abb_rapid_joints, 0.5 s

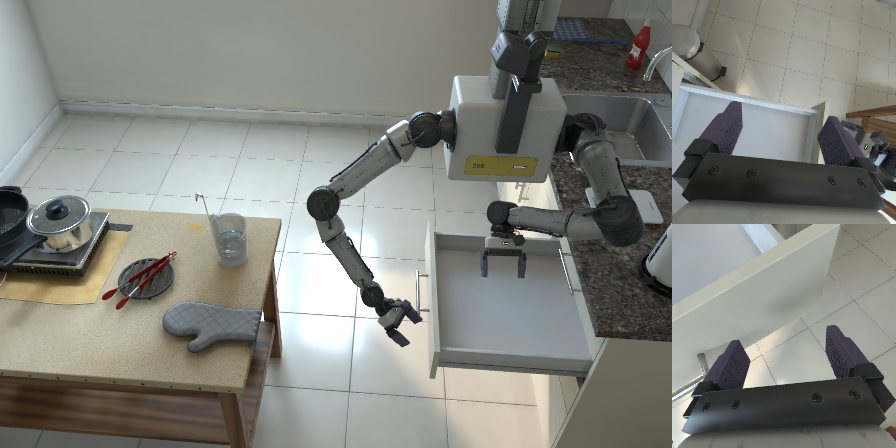R joints 29 56 -88 91 -7 13 -135, 363 -242 686, 34 74 -59, 91 -42 0, 94. L joints 91 4 -122 133 -143 99 -41, 359 0 962, 71 1 -71, 2 -100 0, 94. Torso joints 377. Base. Camera 1574 -418 2231, -74 -4 -67, -5 100 0
T_ROB_R: MoveAbsJ [29.0,56.3,-87.7,90.9,-7.0,12.8,-135.0], vmax, fine, tool0;
T_ROB_R: g_MoveTo 94.0;
T_ROB_L: MoveAbsJ [91.3,3.6,-122.2,132.6,-143.0,99.5,-41.5], vmax, fine, tool0;
T_ROB_L: g_MoveTo 93.9;
Set_torso [377.1];
Set_base [0.0,0.0,0.0];

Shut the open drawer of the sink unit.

T_ROB_R: MoveAbsJ [31.5,47.6,-91.0,93.8,-9.2,1.2,-131.7], vmax, fine, tool0;
T_ROB_L: MoveAbsJ [91.5,4.0,-122.4,133.0,-143.2,99.4,-41.5], vmax, fine, tool0;
Set_base [0.0,-0.1,0.0];
